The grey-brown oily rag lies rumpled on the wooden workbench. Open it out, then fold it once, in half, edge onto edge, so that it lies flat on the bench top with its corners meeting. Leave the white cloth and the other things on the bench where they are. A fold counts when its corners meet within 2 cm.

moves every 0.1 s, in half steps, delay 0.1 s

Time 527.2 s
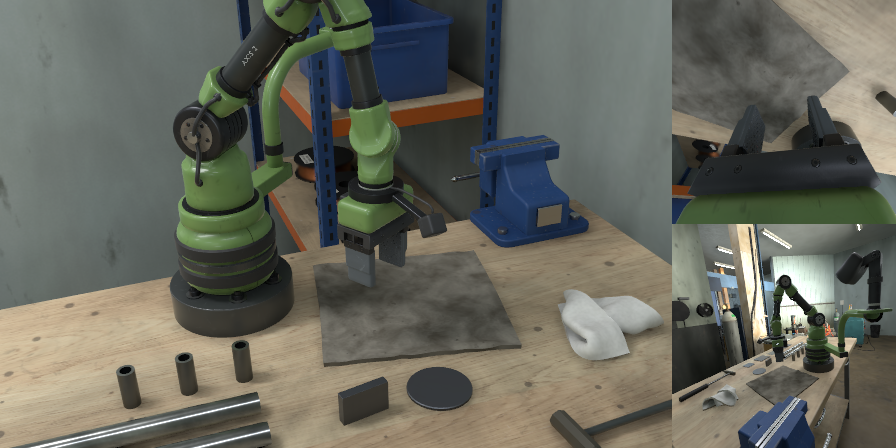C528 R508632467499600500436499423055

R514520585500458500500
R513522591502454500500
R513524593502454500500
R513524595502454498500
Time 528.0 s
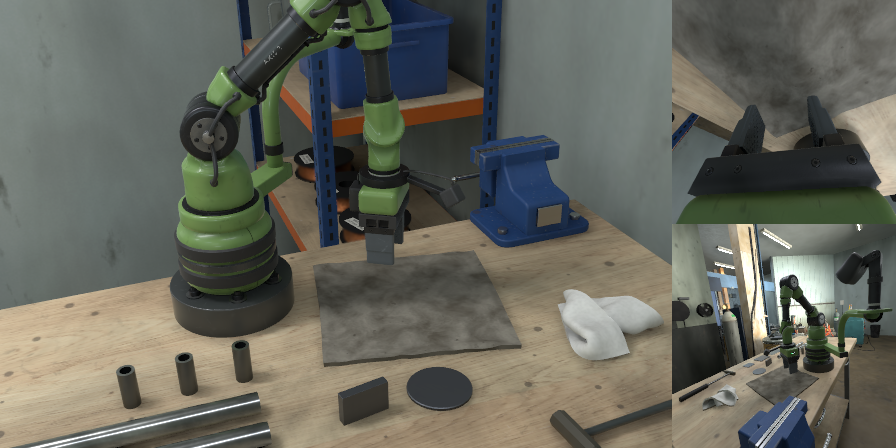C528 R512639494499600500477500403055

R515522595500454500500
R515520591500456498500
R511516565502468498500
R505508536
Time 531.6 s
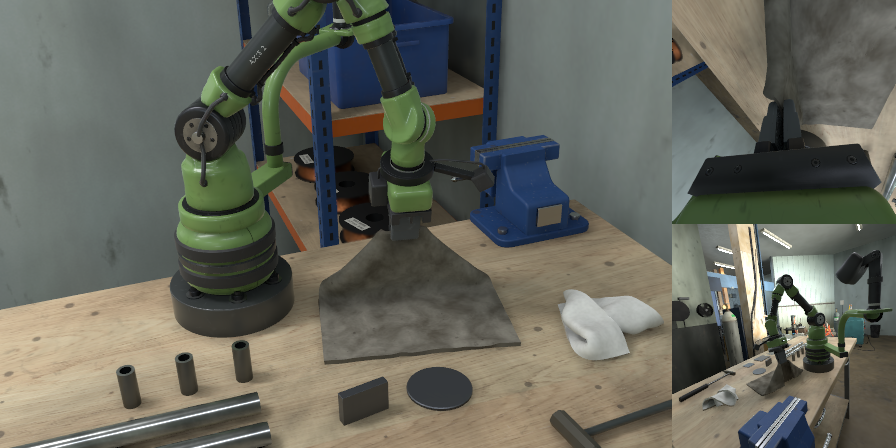C528 R518628482497595532509532406005

R508532392526500502500
R507552402526500502500
R506570412524500502500
R505588430518500503500
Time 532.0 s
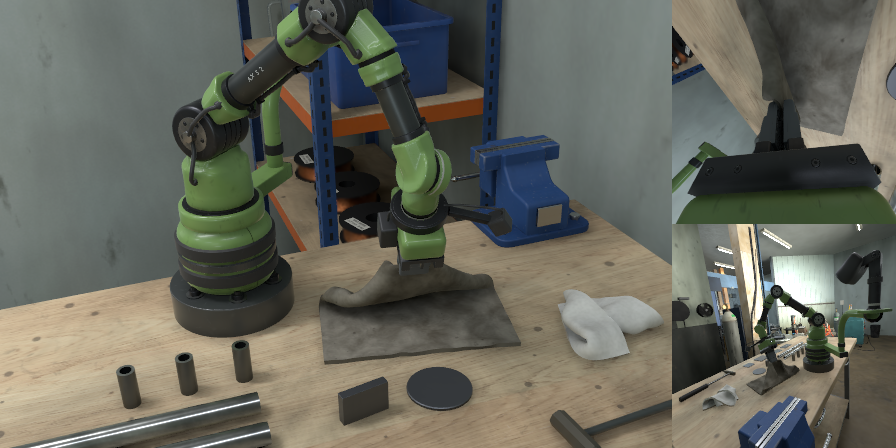C528 R520633467496589545509545411005

R504602446
R502592466
R501562482
hold
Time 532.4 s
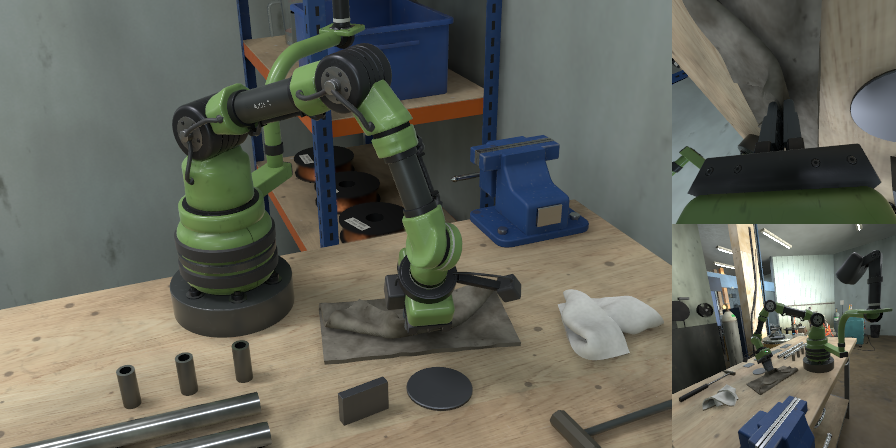C528 R521649458495586550508550414005

hold
hold
hold
R500500500500500500509
R500498500500498498522
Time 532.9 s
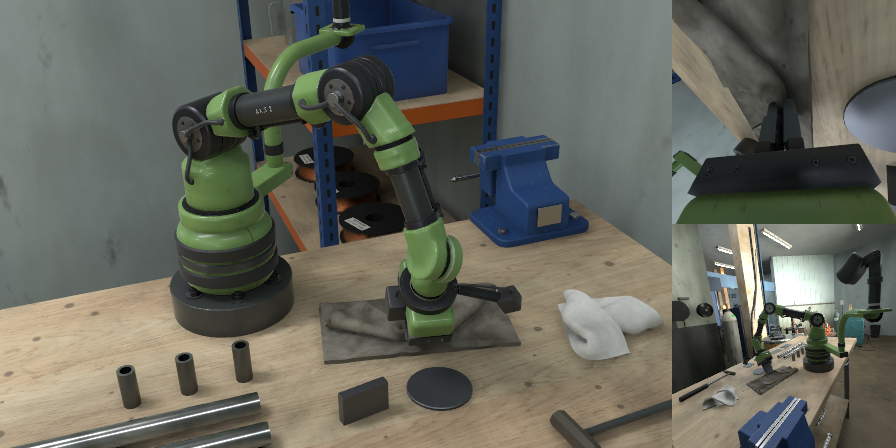C528 R521650458495587550508550414005

R500496500
R500492498498498500503
R500476494490500499500
R501458492478500498500
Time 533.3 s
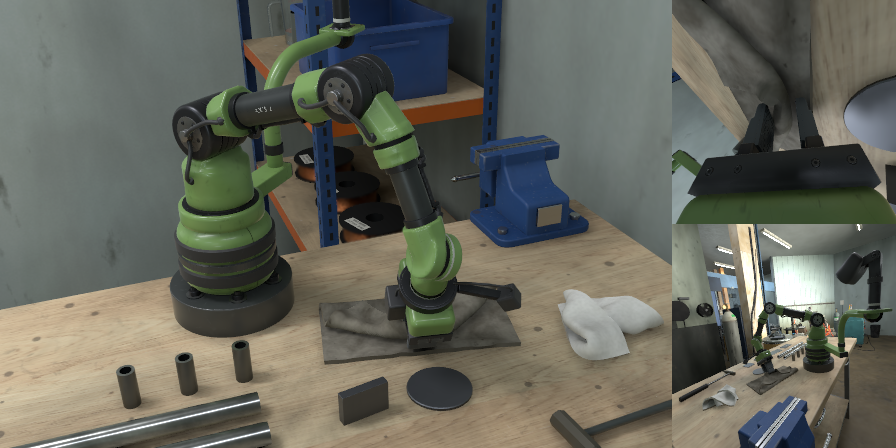C528 R521649458495587549509550414030

R504444496470494496500
R507444509466488494493
R512456529471478492500
R517470547475470492494
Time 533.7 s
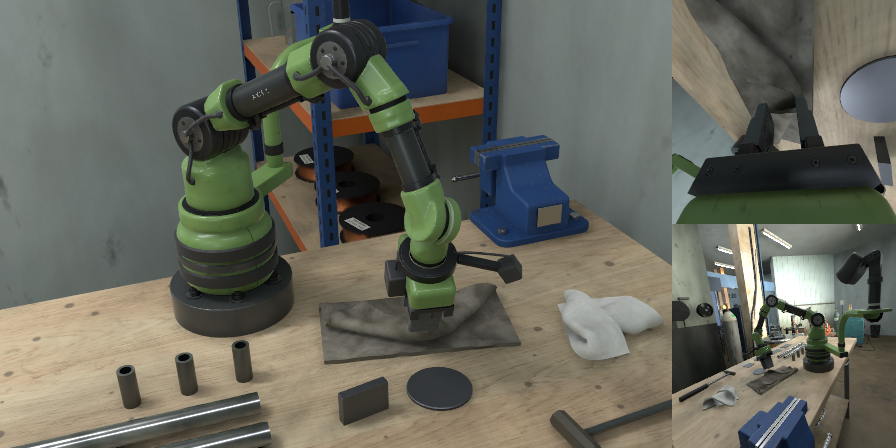C528 R521641458496594534514534407023

R520480560478464492500
R521484566481462491494
R521486566481462491500
R521486566481462491497
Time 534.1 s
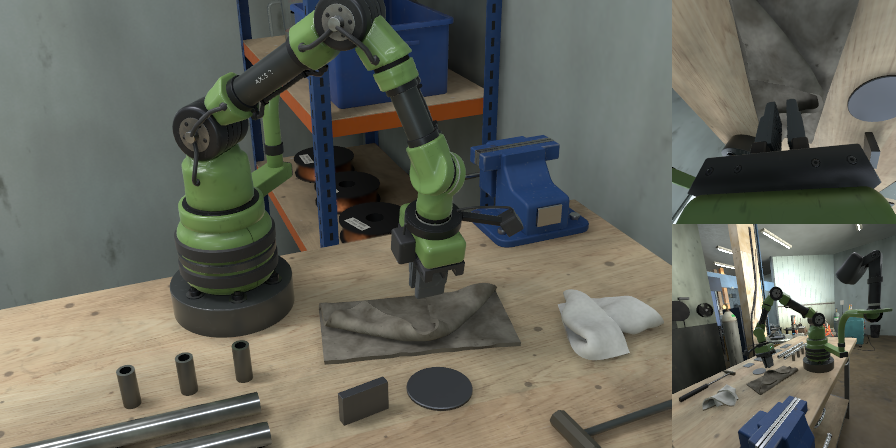C528 R524637466495597522531522408011

R521486566481462491500
R521486568481462491494
R521486568481462491500
R521486564480464493500
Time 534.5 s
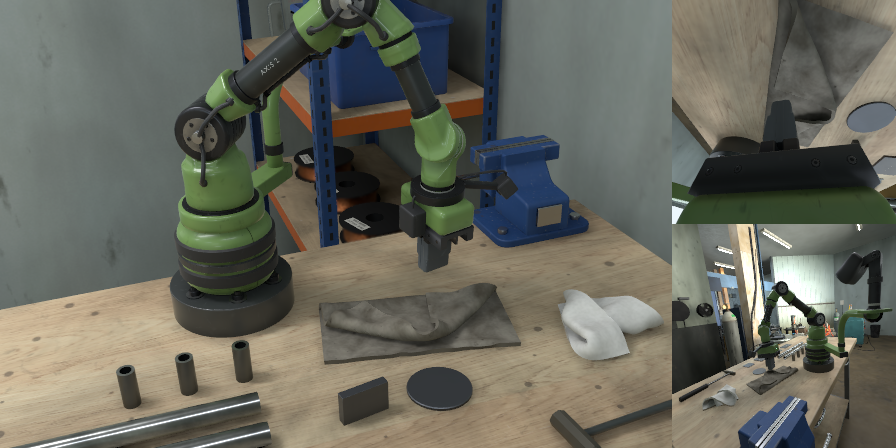C528 R528635478498600508554508416000

R515490545486474495500
hold
hold
hold
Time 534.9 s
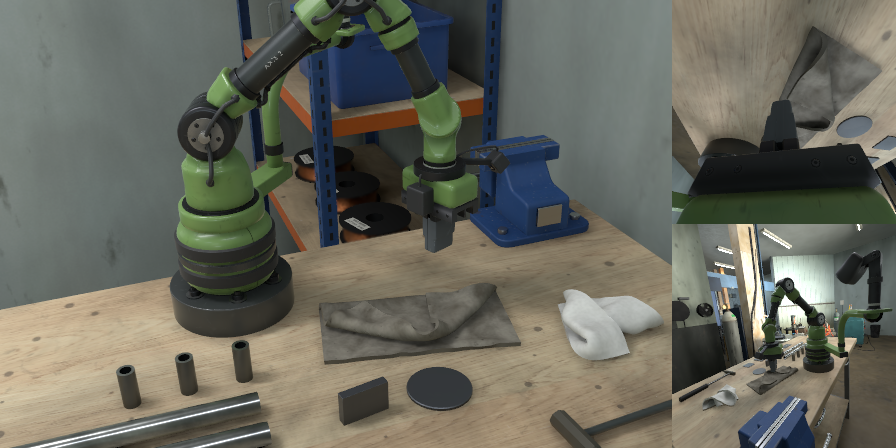C528 R530633485500600500565500424000

hold
R494540477500492500500
R489576459500486500500
R488594451500484500500
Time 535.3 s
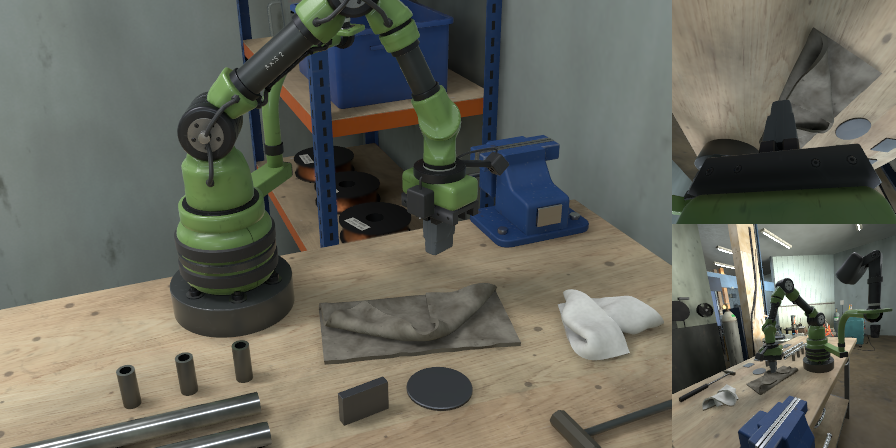C528 R530638483500600500568500427000

R493582457500486498500
R509556463
R527534462
R544516453
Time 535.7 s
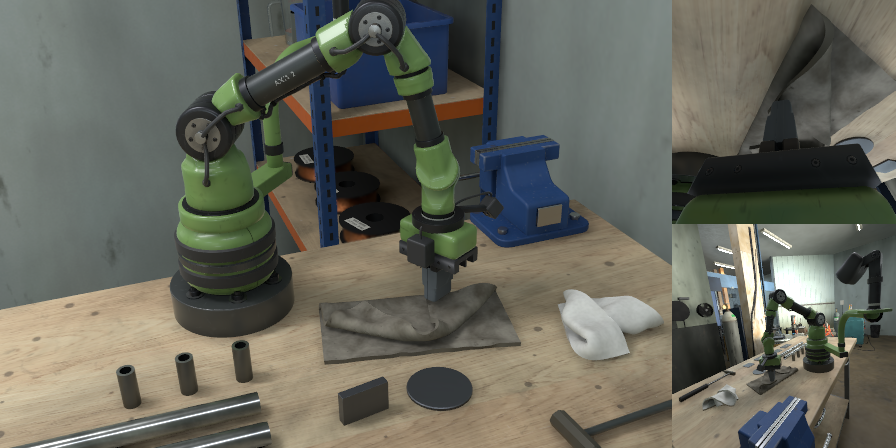C528 R530650476500600501572500431000

R554506446
R560502440
R563502438
R563502438
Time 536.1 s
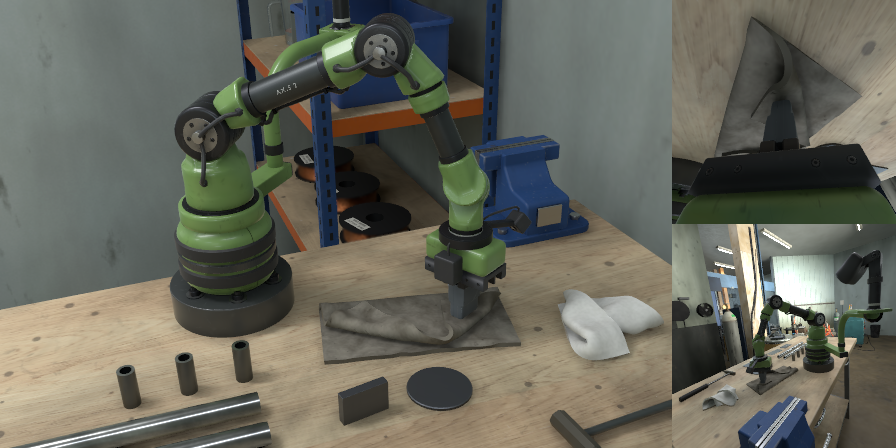C528 R540651467500600501572500431000

R563500438
R563500438
R560498440
R552482452
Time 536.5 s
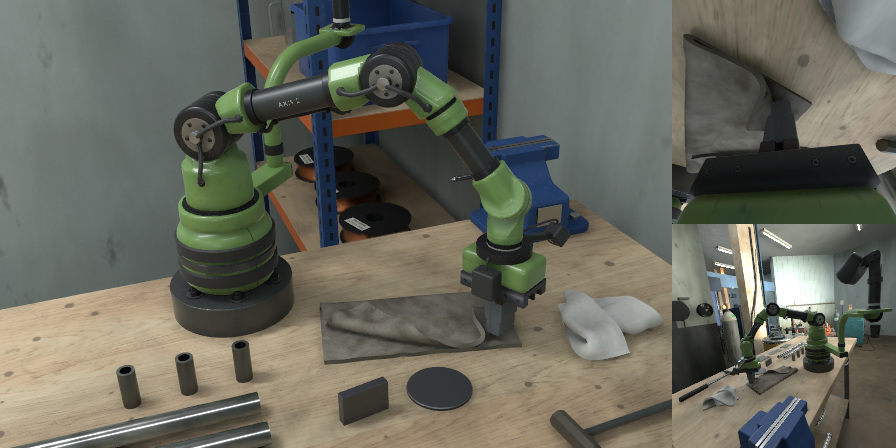C528 R550651457500600501572500431000

R537462465
R513446483498506500500
R490444499498514502500
R463458513498528504500
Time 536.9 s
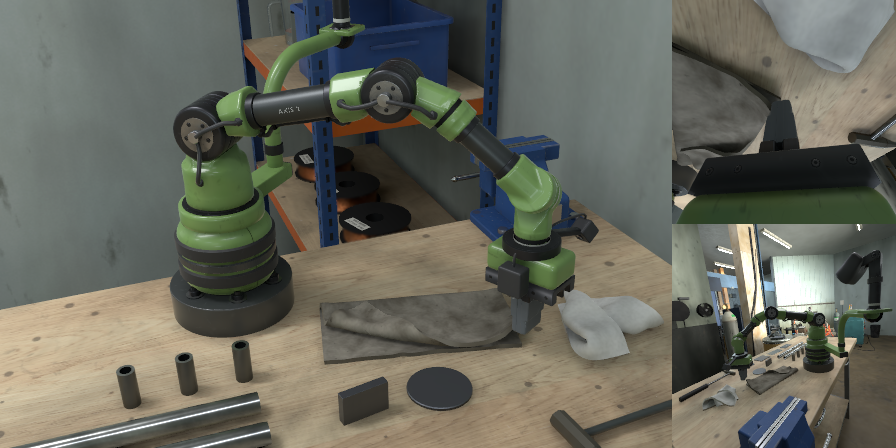C528 R554643452500600500570500429000

R444476524500538504500
R432490529500546506500
R428496531500548506500
R428498531497548508500
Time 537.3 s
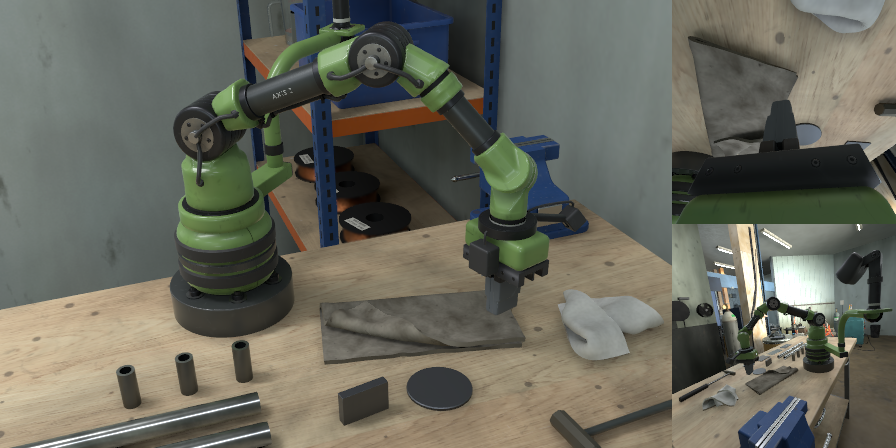C528 R544640456497600500552501414000

R428498531498548506500
R428498531498548506500
R426498531500548506500
R426498531499548508500
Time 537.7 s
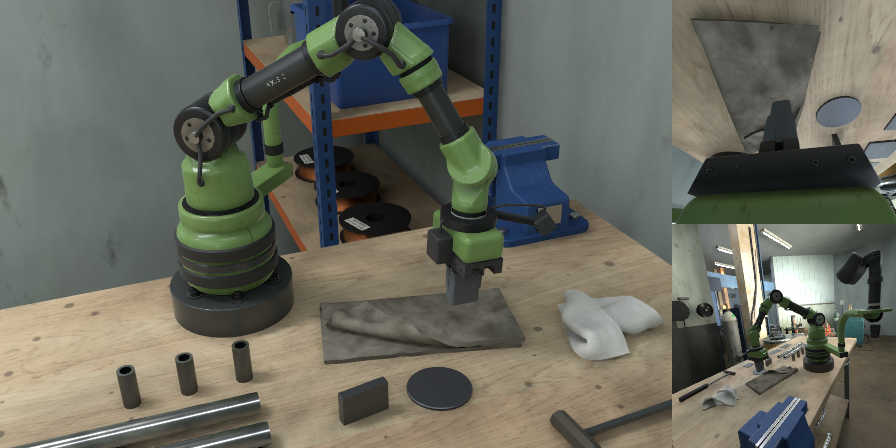C528 R533640461495600499530501404000

R426498531499548508500
R427498533499548508500
R427498533498548506500
R428498531498548506500
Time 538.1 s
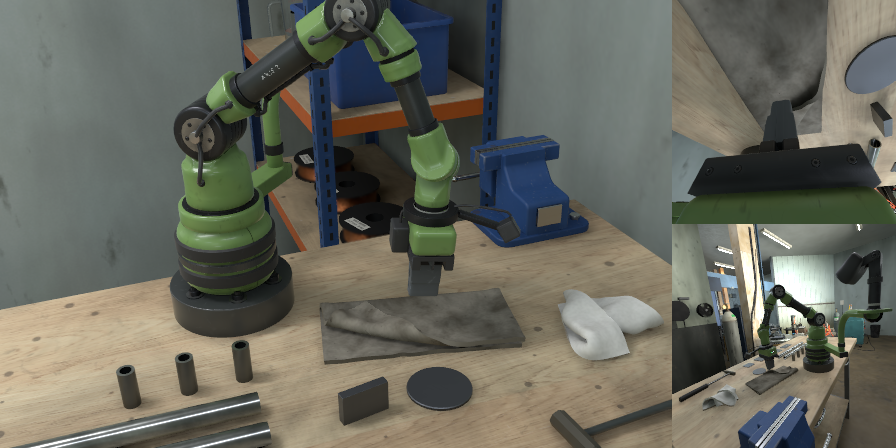C528 R520640467491600501499501400000

R428498531498548506500
R428498531499550508500
R432496531499546508500
R450498520500534506500
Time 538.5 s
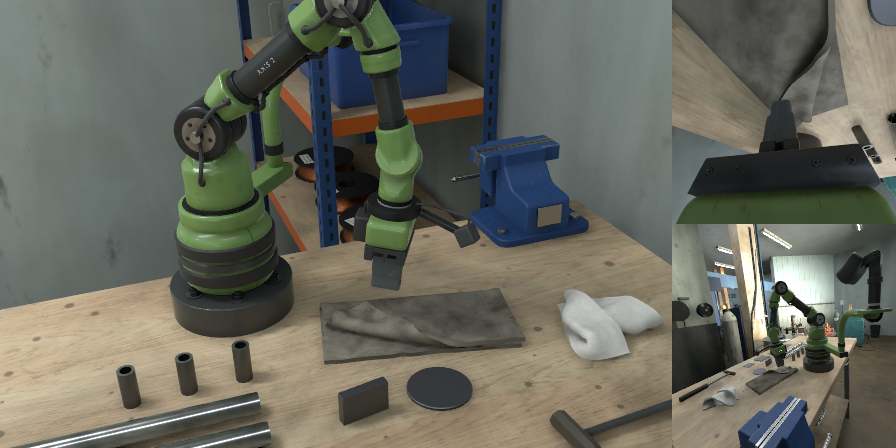C528 R509639471488599502474499403000

hold
R492500503
hold
hold
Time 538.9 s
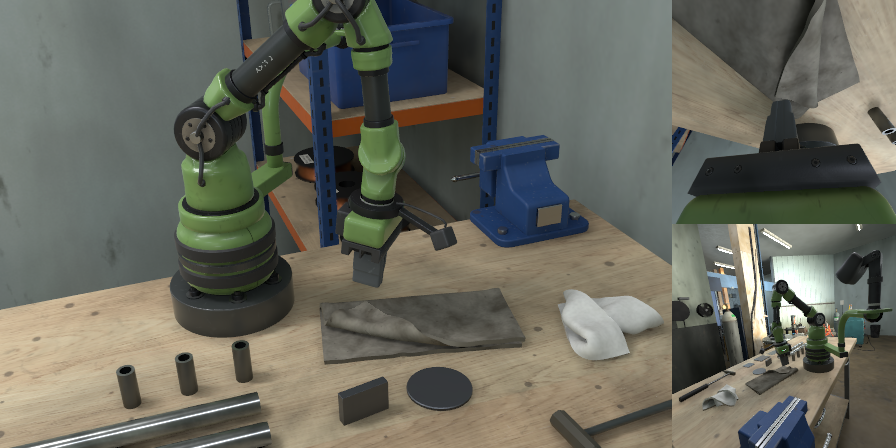C528 R504639473487599503463498407000

hold
R488530499503506510500
R478556494507510519500
R475564488507510519500
R479550480507506513500
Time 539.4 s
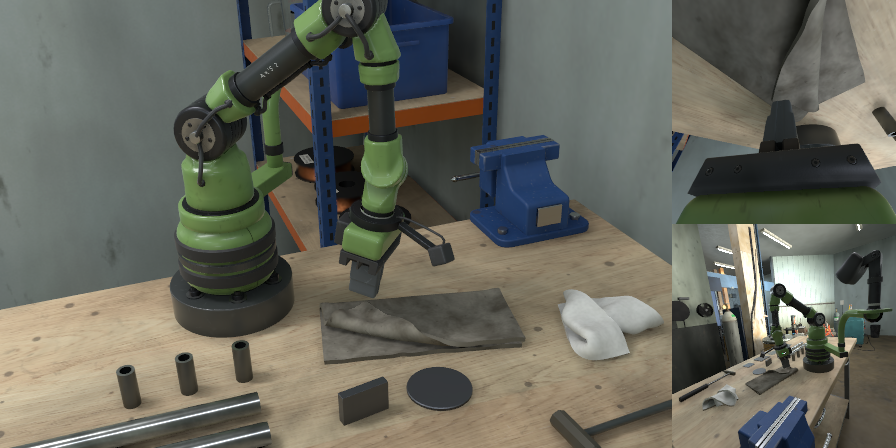C528 R502646472479598507460498408000

R479528464508502505500
R476514450508502499500
R470506438508502495500
R469502432509502493500
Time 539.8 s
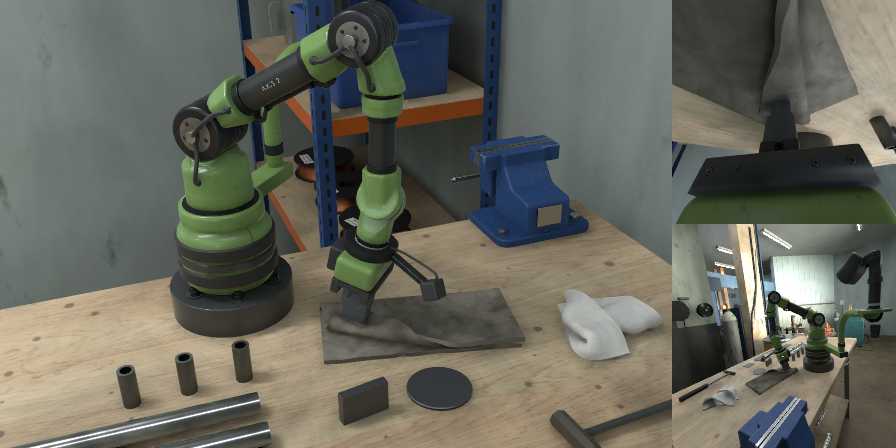C528 R499650467478597511459501409000

R467502429507500492500
R465500427503500490500
R465502427501500488500
R467498429497500488500
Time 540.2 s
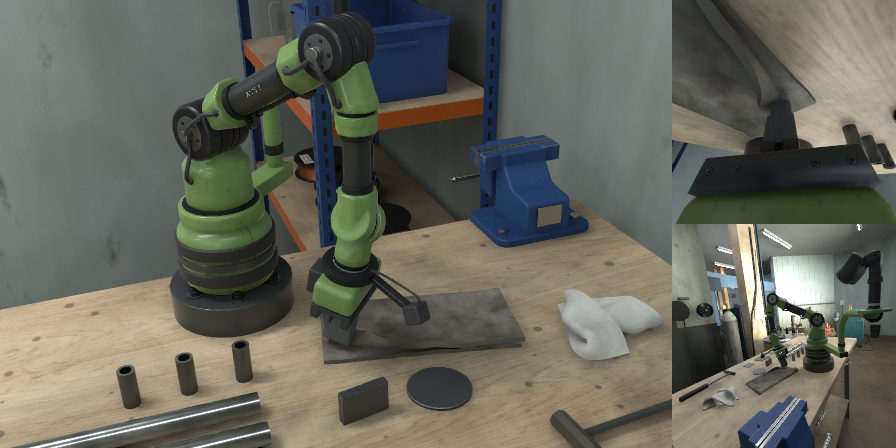C528 R492650453484597515458507409000

R474482442495500488500
R483460457491498487516
R496432478489494487500
R509412493487488487540
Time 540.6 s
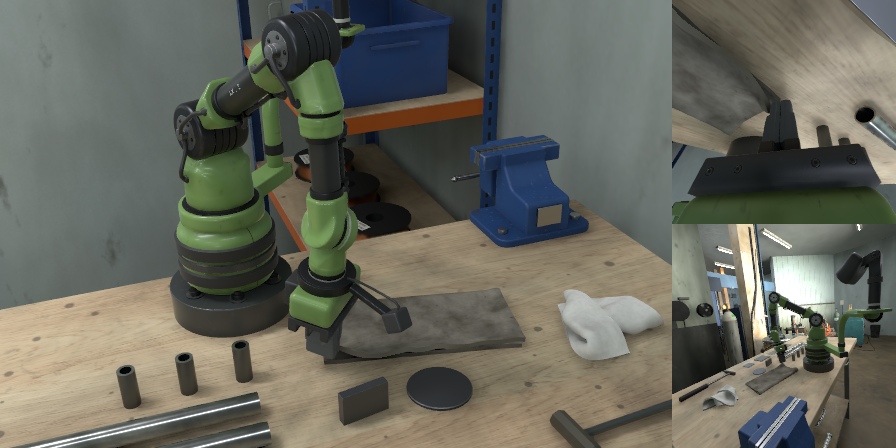C528 R489645445491599512459507409016

R524398506487478489539
R537390513487468489540
R545386517489460489539
R545390517489460489500
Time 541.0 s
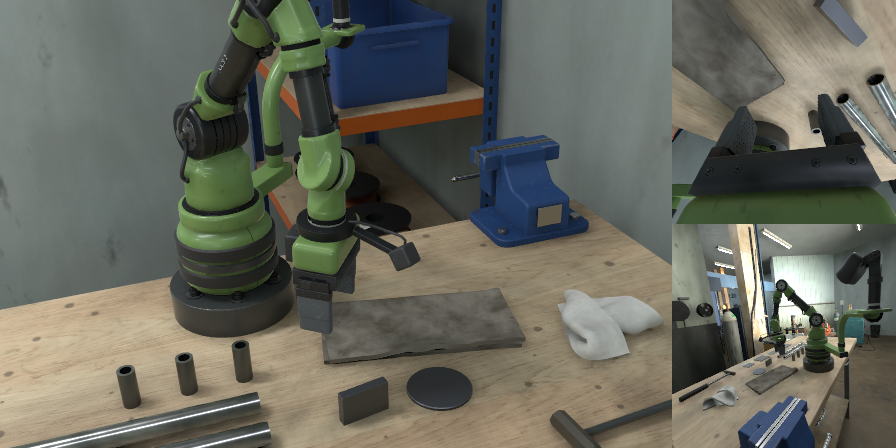C528 R494627446497600503474503403094

R533420512493470491500
R520456507
hold
hold
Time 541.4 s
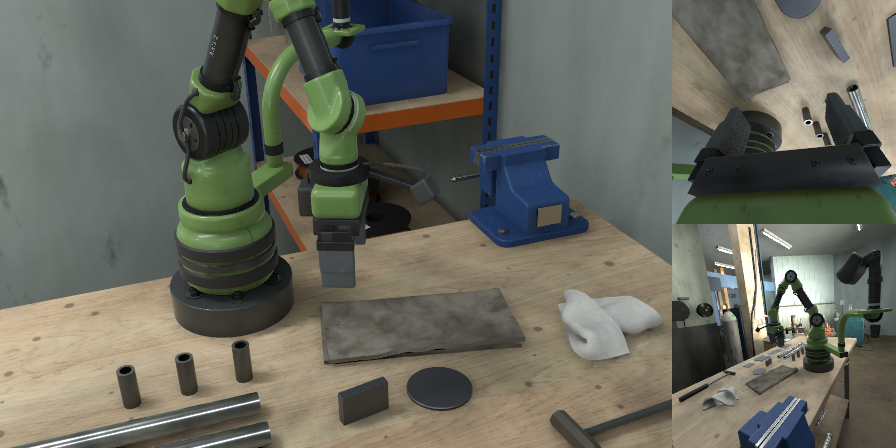C528 R498617448500600500487500401094

hold
hold
hold
hold
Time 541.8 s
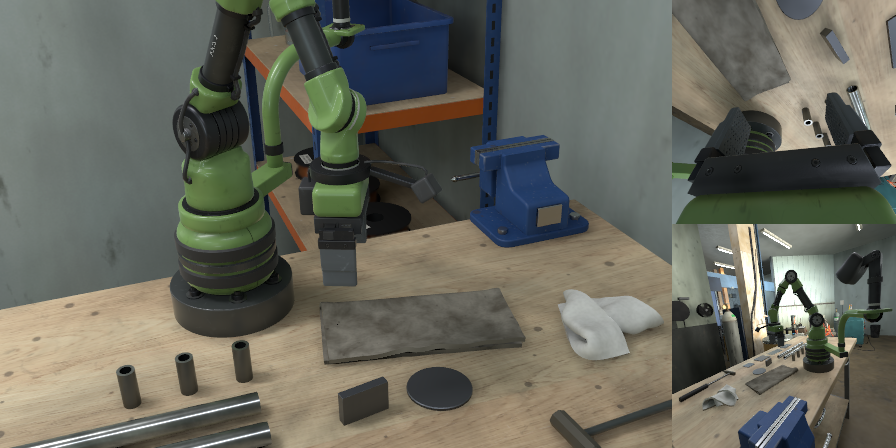C528 R498617448500600500487500401094

hold
hold
hold
hold
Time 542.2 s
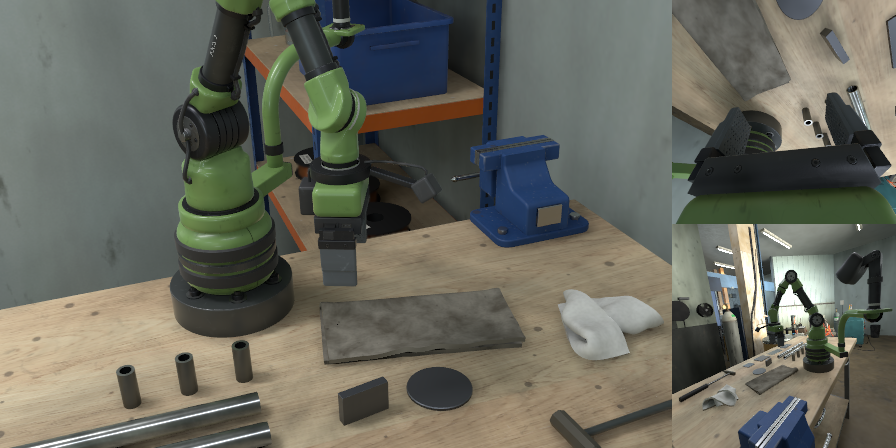C528 R498617448500600500487500401094

done
